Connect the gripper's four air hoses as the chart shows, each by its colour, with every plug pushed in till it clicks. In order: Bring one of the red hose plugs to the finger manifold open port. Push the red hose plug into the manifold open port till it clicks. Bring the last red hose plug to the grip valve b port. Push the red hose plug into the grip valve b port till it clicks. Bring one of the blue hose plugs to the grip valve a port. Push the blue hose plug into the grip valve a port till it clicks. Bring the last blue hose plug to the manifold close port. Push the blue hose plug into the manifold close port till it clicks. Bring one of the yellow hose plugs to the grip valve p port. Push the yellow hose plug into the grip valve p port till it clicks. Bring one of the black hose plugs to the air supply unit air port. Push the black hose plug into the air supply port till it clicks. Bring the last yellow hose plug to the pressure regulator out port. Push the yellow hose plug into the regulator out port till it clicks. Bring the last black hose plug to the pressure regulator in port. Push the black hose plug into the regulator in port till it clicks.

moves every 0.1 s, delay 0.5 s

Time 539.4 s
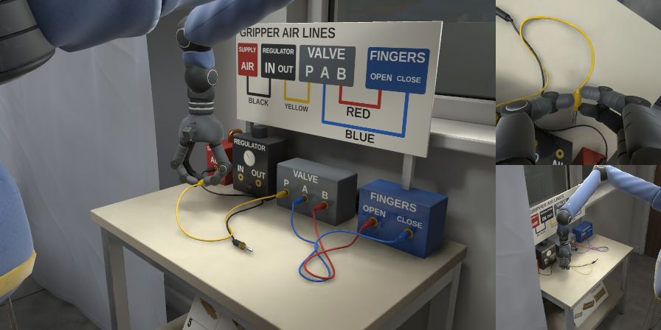C517 R470591512497600495410500543008t500483658i515512660m485513660e537460443

R501499502501500499500t500507496i500494497
Rt500507497
hold
hold
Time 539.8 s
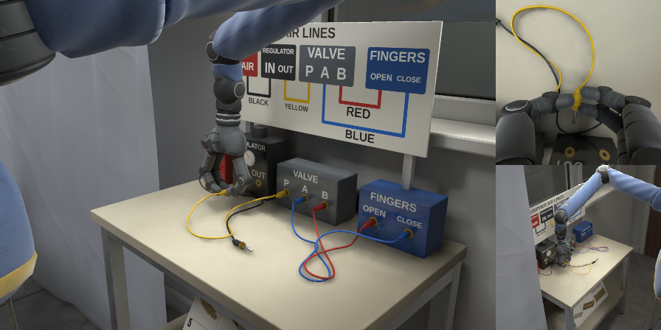C517 R483599515495600495426500567008t500483658i515512660m485513660e543467438

hold
hold
hold
R514498514t500509495i500492496m500493496
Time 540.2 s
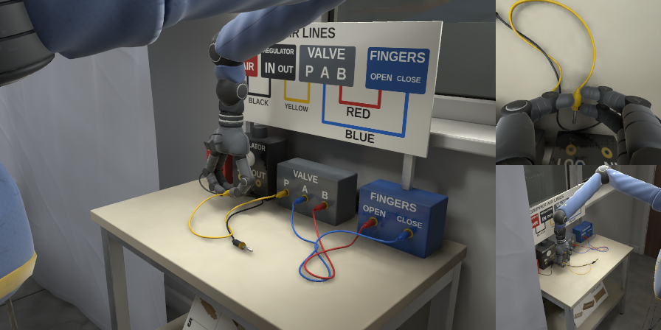C517 R485599517496600495426500567008t500482659i515512660m485513660e543468438

R527498526499499500500
R524498524
R513499514t500510495m500492496
R508499507502500498500t500509495
R505499505503500497500e500499500
R506498505504500497500e500498500
